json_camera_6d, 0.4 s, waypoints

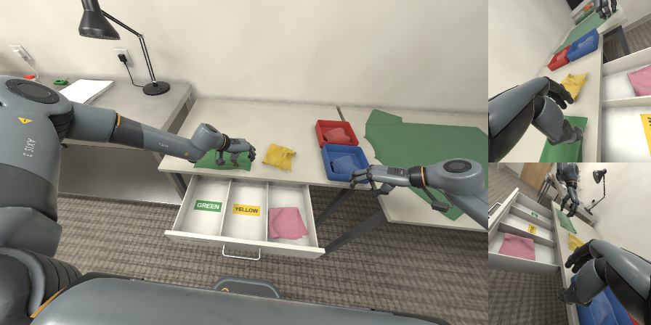R 422 94 592, -15 55 82, -81 -55 22, 42, tips 16 17 123, 26 76 125, 6 76 125, -13 40 67. L -2 -7 699, 11 58 81, -88 44 -19, 49, tips 17 -14 124, 27 -80 125, 6 -80 125, -13 -40 67. Base. Head 6 50. Camera 1423, 0 -64 -77
{"right": {"position": [0.422, 0.094, 0.592], "rotation": [-0.573, 0.630, -0.524, -0.807, -0.547, 0.223], "gripper": 0.042, "thumb": [0.016, 0.017, 0.123], "index": [0.026, 0.076, 0.125], "middle": [0.006, 0.076, 0.125], "ring": [-0.013, 0.040, 0.067]}, "left": {"position": [-0.002, -0.007, 0.699], "rotation": [0.466, 0.689, -0.555, -0.878, 0.441, -0.190], "gripper": 0.049, "thumb": [0.017, -0.014, 0.124], "index": [0.027, -0.080, 0.125], "middle": [0.006, -0.080, 0.125], "ring": [-0.013, -0.040, 0.067]}, "base": [0.000, 0.000, 0.000], "head": [0.104, 0.874]}

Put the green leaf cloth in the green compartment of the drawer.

{"right": {"position": [0.423, 0.094, 0.593], "rotation": [-0.573, 0.630, -0.525, -0.807, -0.547, 0.223], "gripper": 0.042, "thumb": [0.016, 0.018, 0.124], "index": [0.026, 0.076, 0.125], "middle": [0.006, 0.076, 0.125], "ring": [-0.013, 0.040, 0.066]}, "left": {"position": [-0.080, -0.048, 0.757], "rotation": [0.029, 0.768, -0.640, -0.999, 0.048, 0.012], "gripper": 0.054, "thumb": [0.017, -0.011, 0.124], "index": [0.027, -0.082, 0.125], "middle": [0.006, -0.083, 0.125], "ring": [-0.013, -0.040, 0.067]}, "base": [0.000, 0.000, 0.000], "head": [0.104, 0.874]}
